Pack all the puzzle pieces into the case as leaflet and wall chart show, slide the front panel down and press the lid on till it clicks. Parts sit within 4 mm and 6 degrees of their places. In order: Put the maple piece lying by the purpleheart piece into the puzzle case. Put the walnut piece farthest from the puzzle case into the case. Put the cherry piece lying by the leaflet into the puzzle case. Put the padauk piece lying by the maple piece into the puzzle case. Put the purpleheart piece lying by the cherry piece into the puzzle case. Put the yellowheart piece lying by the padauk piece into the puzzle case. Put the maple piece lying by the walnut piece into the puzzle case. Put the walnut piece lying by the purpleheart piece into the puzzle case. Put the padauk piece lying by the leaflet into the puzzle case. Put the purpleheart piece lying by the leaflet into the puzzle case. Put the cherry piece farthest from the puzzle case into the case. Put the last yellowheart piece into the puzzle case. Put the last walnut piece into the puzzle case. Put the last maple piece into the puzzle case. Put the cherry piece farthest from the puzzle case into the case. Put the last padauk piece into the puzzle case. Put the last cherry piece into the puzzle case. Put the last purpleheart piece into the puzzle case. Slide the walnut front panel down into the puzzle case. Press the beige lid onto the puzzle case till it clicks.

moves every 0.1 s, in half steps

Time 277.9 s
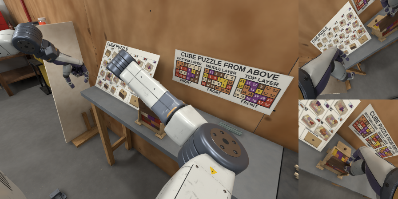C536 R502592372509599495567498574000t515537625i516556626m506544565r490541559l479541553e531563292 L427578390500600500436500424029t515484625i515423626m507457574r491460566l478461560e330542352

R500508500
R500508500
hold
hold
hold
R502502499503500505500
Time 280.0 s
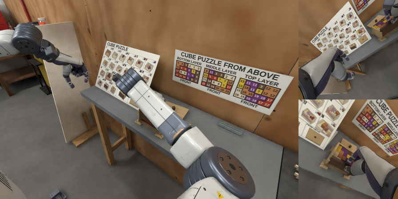C536 R503605372500600502567499574000t515537625i516556626m506544565r490541559l479541553e534574285 L427578390500600500436500424029t515484625i515423626m507457574r491460566l478461560e330542352

R500522500t502506498i501494498r500501499e501504497
R500512500t500502499i500498499r500501500
Rt500499500i500501500r500499500
R500500500t500497500i500503500r500499500
R500498500t500495500i499505500
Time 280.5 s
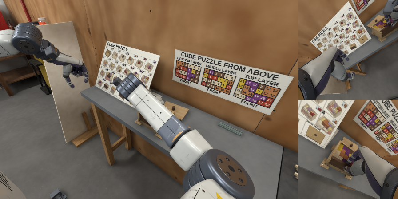C536 R503608372500600502567498574000t515535625i516557626m506544565r490541559l479541553e534574285 L427578390500600500436500424029t515484625i515423626m507457574r491460566l478461560e330542352

R500490500t500492499i499510499m500500502r500500502l500499502
R500480500t500495500i499507500r500498503
R500472500i499503500m500500507r500500506
R500472500r500500504l500500502
R500482500i500499500m500500505r500501503
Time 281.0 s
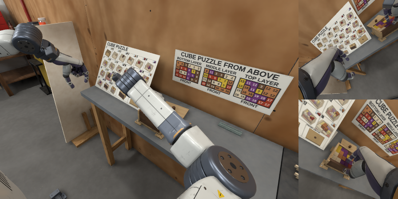C536 R503603372500600502567498574010t515529625i515565626m506543571r490540564l478540556e535572286 L427578390500600500436500424029t515484625i515423626m507457574r491460566l478461560e330542352

Rr500500502l500500502
Rm500500502l500500502
hold
R501498497 L504500499t500495500i500505500
R508484490 L526508502
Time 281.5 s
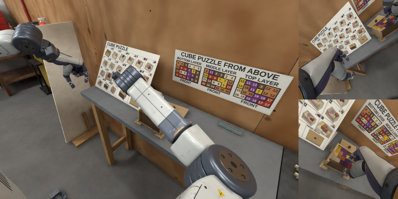C536 R503602371500600502567499574010t515529625i515565626m507543574r490540566l478540558e535572286 L428578390500600500436500423026t515482625i515426626m507457574r491460566l478461560e331542352

R517468476500498500500l501499501 L553516507t500495500i500505500
R536468453500494500500 L585524510500502500500t500495500i500505500
R553474429500490500500e563494437 L606528512500504500500t500495500
R565478411498488501500e573494415 L620532512501504502500t500496499i500505499m500500499r500499499l501500499e605500581
R569476403498486501500e571494402 L627534511501504502500t500499500i500501500m499500500r499500500l501500500
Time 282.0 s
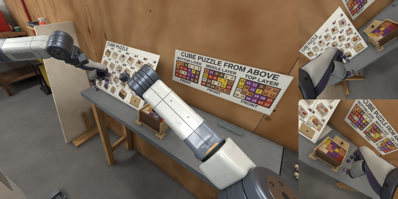C536 R515594355500600502562498579010t515529625i515565626m507543574r490540566l479539559e547570273 L453585393500600500434499425015t515475624i515432625m507457574r491460566l479461559e349542369

R570474401497482499500e567492393 L630534512502504499500
R568476402497482499500e559490386 L627536511502504499500
R568476402498482501500e552486379 L627536514502506499500
R568476402498482501500e543482373 L627534514502506499500t500499500
R570474401497482499500e536474366 L628536513500506500500
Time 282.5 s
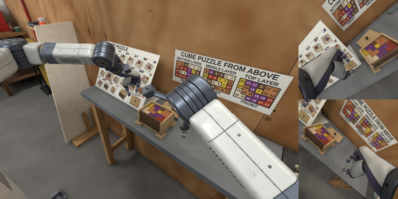C536 R533588329500600501548499588010t515529625i515565626m507543574r490540566l479539559e562567242 L486595396500600500430500429016t515475625i515431626m506457574r490460566l479461560e382545382

R568474402497482499500 L628534513502504499500
R566476406498484501500 L627536511502504499500
R562478411500486500500 L627536514502506499500
R553480422500490500500 L624532514
R545484435498492501500 L620534514501504497500e616514471
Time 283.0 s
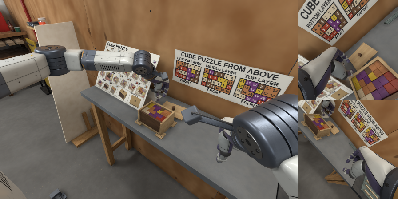C536 R549582306500600500537499593010t515529625i515565626m507543574r490540566l479539559e564559209 L520604399499600500427499432016t515475625i515431626m506457574r490460566l479461560e415550381

R535488452498494501500 L603536511
R525492466500496500500 L578538511502502499500
R512494482 L545540508
L517538507
L502526506
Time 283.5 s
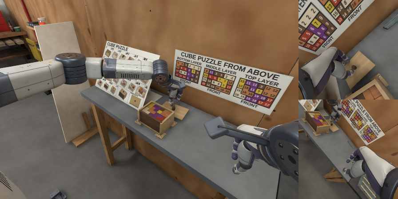C536 R553580299500600500534500594010t515529625i515565626m507543574r490540566l479539559e562555198 L534613401499600500426499433016t515475625i515431626m506457574r490460566l479461560e434555373

hold
hold
hold
L499514498
L498530501t500494500i500506500
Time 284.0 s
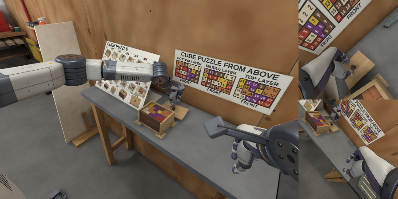C536 R553580299500600500534500594010t515529625i515565626m507543574r490540566l479539559e562555198 L534616401500600500426500433015t515474625i515432626m506457574r490460566l479461560e434556373

L498538501
L500530500t500494500i500506500
L501518497t500495500i500506500
L500504500t500495500i501506500
Lt500497499i500503499
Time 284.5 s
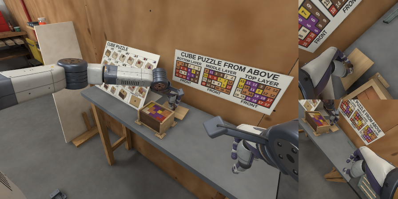C536 R553580300500600500534500594010t515529625i515565626m507543574r490540566l479539559e562555198 L534621401500600500426500433006t515468625i516438627m506457574r490460566l479461560e434559372

Lt500493497i501507497m501500498r500499498l500499498
Li501508497m501500497r500500497l501500497
Lt500491498i501509498m500500497l501500497
Lm500500497r500500497l501500497
L500496500m500500497r500500497
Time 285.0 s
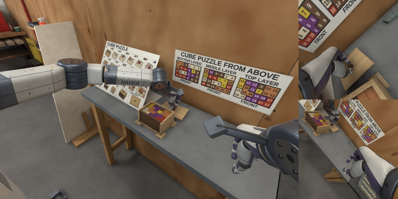C536 R553580300500600500534500594010t515529625i515565626m507543574r490540566l479539559e562555198 L534621401500600500426500433005t515467625i515439626m506456570r490460562l479461556e434559372

L500494500m500500497r500500497l500500498
L500488500m500500497r500499497l500500498
L500482500
L500464500t501492497m500500497r500499498l500499498
L498444497499502498500e491466511
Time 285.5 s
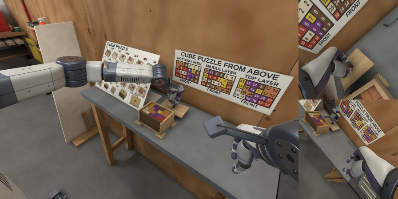C536 R553580300500600500534500594010t515529625i515565626m507543574r490540566l479539559e562555198 L534615401500600500426500433005t515468624i515439626m507456566r490459558l478460553e434557373

L492422491499504498500
R500500500 L481406486500506500500m500499499r500498499l500499499
L464402469500510500500
L447412452498510501500
L431446439498510501500e425472525
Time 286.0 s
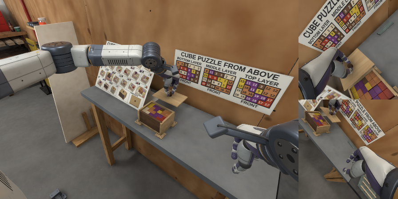C536 R553580300500600500534500594010t515529625i515565626m507543574r490540566l479539559e562555198 L525593393501600500422501438005t515468624i515439626m507455565r490458557l478459552e424546379

L423482432498510501500e423484522
L427514436498510501500
L443532449
L468540471498504501500
L487538485
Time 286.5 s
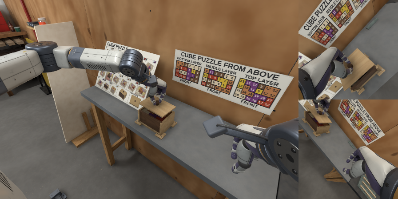C536 R553580300500600500534500594010t515529625i515565626m507543574r490540566l479539559e562556199 L511598381501600500418500443005t515468624i515439626m507455565r490457557l478459552e408547382

L497524495
hold
hold
hold
L497502499505496497500
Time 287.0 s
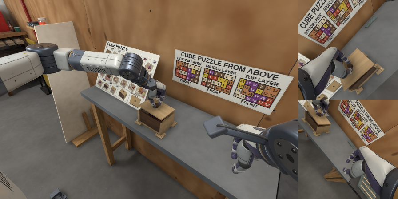C536 R553580300500600500534500594010t515529625i515565626m507543574r490540566l479539559e562556199 L510600380500600500418500443005t515468624i515439626m507455565r490457557l478459552e408549382

L497506499507492493500t502492498
L499508498505492494500
L500506500
L500506500
L500506500
